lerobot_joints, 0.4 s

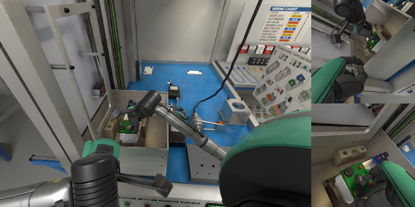R joints 15 33 -15 115 21 -82 34, 491 -235 979, 1 6 -100, 99 -13 0, 15, tips 15 26 125, 15 68 126, 6 43 70, -10 40 64, -22 40 57. L joints 81 15 -91 130 34 -103 69, 319 -63 1072, 26 25 -93, -83 55 -9, 0, tips 33 -78 95, 29 -110 121, 5 -40 64, -10 -37 59, -22 -38 54. Torso joints 364. Base. Head -36 36. Camera 83 -52 1437, 65 -47 -60, -58 -81 1
{"right_j1.pos": 15.1, "right_j2.pos": 33.4, "right_j3.pos": -14.8, "right_j4.pos": 115.1, "right_j5.pos": 21.3, "right_j6.pos": -82.3, "right_j7.pos": 34.0, "right_grip.pos": 15, "right_thumb_x.pos": 15.5, "right_thumb_y.pos": 26.2, "right_thumb_z.pos": 124.7, "right_index_x.pos": 15.3, "right_index_y.pos": 68.1, "right_index_z.pos": 126.0, "right_middle_x.pos": 6.4, "right_middle_y.pos": 43.3, "right_middle_z.pos": 70.0, "right_ring_x.pos": -10.1, "right_ring_y.pos": 40.2, "right_ring_z.pos": 64.1, "right_little_x.pos": -21.9, "right_little_y.pos": 39.9, "right_little_z.pos": 57.3, "left_j1.pos": 80.6, "left_j2.pos": 14.9, "left_j3.pos": -90.9, "left_j4.pos": 130.4, "left_j5.pos": 33.7, "left_j6.pos": -103.3, "left_j7.pos": 68.5, "left_grip.pos": 0, "left_thumb_x.pos": 32.6, "left_thumb_y.pos": -77.6, "left_thumb_z.pos": 94.6, "left_index_x.pos": 28.7, "left_index_y.pos": -109.6, "left_index_z.pos": 121.3, "left_middle_x.pos": 5.4, "left_middle_y.pos": -40.3, "left_middle_z.pos": 64.3, "left_ring_x.pos": -9.7, "left_ring_y.pos": -37.4, "left_ring_z.pos": 58.9, "left_little_x.pos": -22.2, "left_little_y.pos": -37.8, "left_little_z.pos": 54.0, "t1.pos": 364.4, "forward.pos": 0.0, "left.pos": 0.0, "turn_left.pos": 0.0, "pan.pos": -35.6, "tilt.pos": 35.5}

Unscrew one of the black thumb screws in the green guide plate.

{"right_j1.pos": 10.6, "right_j2.pos": 23.0, "right_j3.pos": -12.5, "right_j4.pos": 118.0, "right_j5.pos": 0.9, "right_j6.pos": -89.5, "right_j7.pos": 63.6, "right_grip.pos": 14, "right_thumb_x.pos": 15.7, "right_thumb_y.pos": 26.2, "right_thumb_z.pos": 124.7, "right_index_x.pos": 15.3, "right_index_y.pos": 67.0, "right_index_z.pos": 125.5, "right_middle_x.pos": 6.4, "right_middle_y.pos": 43.2, "right_middle_z.pos": 73.2, "right_ring_x.pos": -10.1, "right_ring_y.pos": 40.3, "right_ring_z.pos": 65.5, "right_little_x.pos": -21.1, "right_little_y.pos": 39.4, "right_little_z.pos": 59.3, "left_j1.pos": 80.6, "left_j2.pos": 14.8, "left_j3.pos": -90.9, "left_j4.pos": 130.4, "left_j5.pos": 33.7, "left_j6.pos": -103.4, "left_j7.pos": 68.5, "left_grip.pos": 0, "left_thumb_x.pos": 32.8, "left_thumb_y.pos": -77.9, "left_thumb_z.pos": 95.0, "left_index_x.pos": 29.3, "left_index_y.pos": -109.0, "left_index_z.pos": 121.3, "left_middle_x.pos": 5.4, "left_middle_y.pos": -40.3, "left_middle_z.pos": 64.2, "left_ring_x.pos": -9.5, "left_ring_y.pos": -37.6, "left_ring_z.pos": 59.6, "left_little_x.pos": -22.1, "left_little_y.pos": -37.8, "left_little_z.pos": 54.0, "t1.pos": 364.3, "forward.pos": 0.0, "left.pos": 0.1, "turn_left.pos": 0.0, "pan.pos": -35.6, "tilt.pos": 35.5}
